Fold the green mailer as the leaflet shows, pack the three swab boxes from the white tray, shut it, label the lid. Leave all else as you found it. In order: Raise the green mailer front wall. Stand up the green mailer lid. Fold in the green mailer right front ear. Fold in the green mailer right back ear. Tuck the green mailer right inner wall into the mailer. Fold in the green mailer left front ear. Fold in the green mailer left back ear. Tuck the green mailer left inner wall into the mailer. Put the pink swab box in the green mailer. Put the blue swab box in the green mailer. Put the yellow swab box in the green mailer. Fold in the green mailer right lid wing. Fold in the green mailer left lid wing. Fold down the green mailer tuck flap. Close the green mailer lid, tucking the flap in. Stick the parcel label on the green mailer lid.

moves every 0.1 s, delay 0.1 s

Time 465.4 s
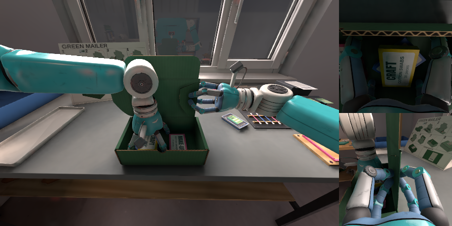C535 R517538328402504517515572568011t500488619i512500619m500512619r486500619e600535254 L486570311500600500430500429126t500576621i576500622m500424621r424500621e418505288 E500535

Rm500501500
Rt500496501i504500501m500504501r496500501
R501500500t500482504i519500503m500519503r482500503
R502499499t500473504i526500503m500531503r471500503 Lr507500502
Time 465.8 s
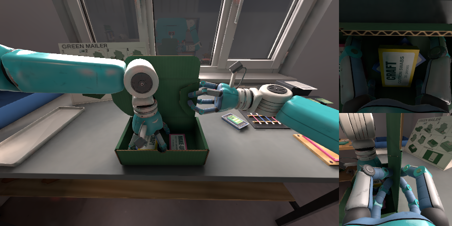C535 R516538328402504517515572568017t500484619i515500619m500515619r483500620e600535254 L486570311500600500430500429126t500576622i576500622m500424621r424500622e418505288 E500535

Rt500480503i521500503m500523503r470500502
R502499499m500513502r475500500
R502499499i505500501m500503501r484500499 Lm500502501
R502498499t500499500i503500500r502500500 Lt500494502i497500501
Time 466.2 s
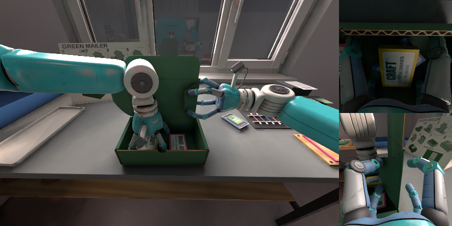C535 R517538328402504517515572568064t500461623i537500623m500539623r451500622e601535253 L486570311500600500430500429126t500576622i576500622m500424621r424500621e418505288 E500535

R502497499t500499500r510500501
R503498499r512500501
R503499500t500499501
R504499500 Lr506500503
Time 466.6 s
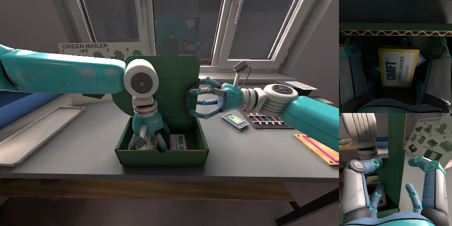C535 R519538327402504517515572568066t500460623i540500623m500539623r458500623e602535252 L486570311500600500430500429126t500576621i576500621m500424621r424500621e418505288 E500535

R504499500
R504499499r502500500
R504499499t500501499 Lm500503501r507500503
R505499499r502500500
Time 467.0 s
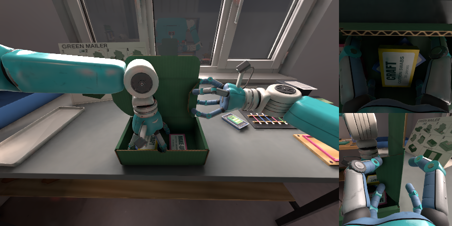C535 R520538327402504517515572568066t500460624i540500623m500539623r460500623e602535252 L486570311500600500430500429126t500576621i576500621m500424621r424500621e418505288 E500535

R509499498 Lt500495502
R514500497e510498495
R517500498e510497495 Le500500500
R518499500r499500500e509497496
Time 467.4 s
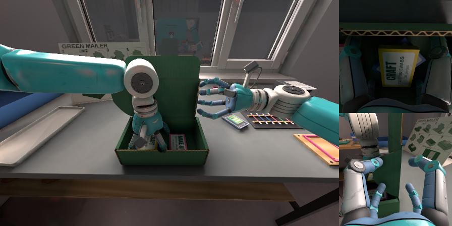C535 R525538326402504518515572568065t500461623i540500623m500539623r461500623e605534250 L486570311500600500430500429126t500576621i576500621m500424621r424500621e418505288 E500535

R523499500e510496495 Lt500494502
R526499499
R518499499
Lt500493503
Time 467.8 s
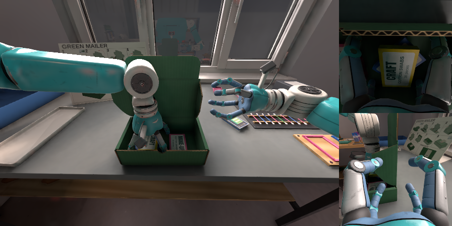C535 R535538326402504518515572568065t500461623i540500623m500539623r460500623e610533248 L486570311500600500430500429126t500576621i576500621m500424621r424500621e418504289 E500535

hold
hold
Lt500492504r507500504
hold
Lt500492503
Lm500503502r508500503
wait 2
R514497483502495486500t500491500i508500500m500509500r492500500 L499493500i495500502m500507502r509500502
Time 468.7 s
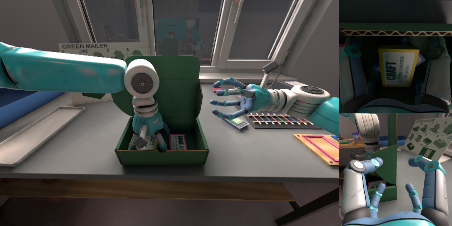C535 R535538326402504517515572568065t500461623i540500623m500539623r460500623e610533247 L486570311499600500430500429126t500575622i576500621m500424622r424500622e418504289 E500535

R527494465504490471500t500483500i517500500m500517500r483500500 L500478500t500494502r507500502
R528493459506489468500m500516500 L501463499t500498500r503500500
R522495462507488470500 L499457496t500498501i489500503m500509503r508500502
R513496467511483470500 L495461490t500481504i466500504m500532504r532500503
